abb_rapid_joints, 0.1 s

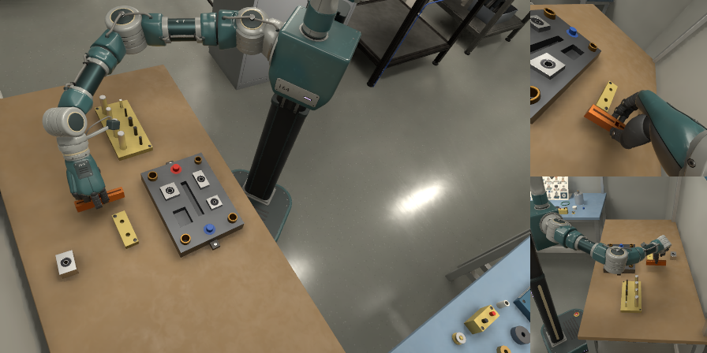R joints 69 66 -78 77 112 -55 -52, 578 -342 68, 0 1 -100, 62 78 0, 12, tips 15 33 124, 24 60 125, 6 61 125, -10 42 56, -22 42 51. Torso joints 730. Base. Camera 934 80 980, -58 -4 -81, -37 91 21
MoveAbsJ [68.8,66.0,-77.7,76.9,112.2,-55.1,-52.3], vmax, fine, tool0;
g_MoveTo 12.1;
Set_thumb [14.7,33.3,124.1];
Set_index [23.9,60.3,125.2];
Set_middle [5.7,60.6,125.1];
Set_ring [-10.4,42.1,56.4];
Set_little [-21.7,41.7,50.8];
Set_torso [729.9];
Set_base [0.0,0.0,0.0];

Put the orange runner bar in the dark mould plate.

MoveAbsJ [72.1,70.2,-81.3,88.3,103.5,-48.6,-32.6], vmax, fine, tool0;
g_MoveTo 0.3;
Set_thumb [18.7,63.6,110.4];
Set_index [21.3,45.4,119.4];
Set_middle [5.2,46.6,118.3];
Set_ring [-10.6,42.1,56.4];
Set_little [-21.0,40.9,51.3];
